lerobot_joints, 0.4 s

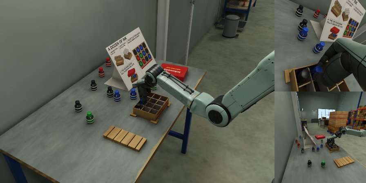R joints -30 22 79 -18 -68 30, 665 283 70, 1 1 -100, 100 2 1, 9, tips 19 35 148, 21 73 150, 8 54 76, -14 51 67. Torso joints 780. Base. Camera -359 581 842, 80 -21 -56, -26 -97 -1
{"j1.pos": -29.5, "j2.pos": 21.8, "j3.pos": 79.1, "j4.pos": -18.1, "j5.pos": -67.6, "j6.pos": 30.4, "grip.pos": 7, "thumb_x.pos": 19.3, "thumb_y.pos": 35.5, "thumb_z.pos": 148.3, "index_x.pos": 21.1, "index_y.pos": 72.7, "index_z.pos": 150.1, "middle_x.pos": 8.4, "middle_y.pos": 53.5, "middle_z.pos": 75.6, "ring_x.pos": -13.7, "ring_y.pos": 51.2, "ring_z.pos": 67.2, "t1.pos": 780.0, "forward.pos": 0.0, "left.pos": 0.0, "turn_left.pos": 0.0}

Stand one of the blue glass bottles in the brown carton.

{"j1.pos": -29.6, "j2.pos": 21.7, "j3.pos": 79.2, "j4.pos": -18.1, "j5.pos": -67.6, "j6.pos": 30.5, "grip.pos": 6, "thumb_x.pos": 19.8, "thumb_y.pos": 34.9, "thumb_z.pos": 148.3, "index_x.pos": 21.1, "index_y.pos": 72.8, "index_z.pos": 150.1, "middle_x.pos": 8.4, "middle_y.pos": 53.5, "middle_z.pos": 75.5, "ring_x.pos": -13.6, "ring_y.pos": 51.3, "ring_z.pos": 67.1, "t1.pos": 780.0, "forward.pos": 0.2, "left.pos": 0.0, "turn_left.pos": 0.0}
